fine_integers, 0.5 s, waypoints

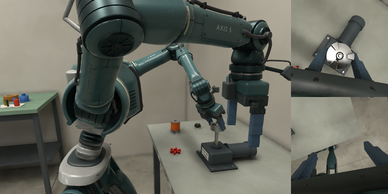R 409 -309 323, 0 0 -100, 0 -100 0, 110. L 482 88 171, 43 26 -87, 52 -85 0, 55. Base. Camera 203 -765 523, -3 97 -25, 100 2 -3
40920,-30904,32269,-31409,-4,5,11000,48249,8828,17088,-27993,-7834,-7493,5473,0,0,0

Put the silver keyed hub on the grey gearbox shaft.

40898,-30883,32289,-31411,-4,1,11000,48167,8879,15824,-27909,-7930,-7497,4474,-15,20,0
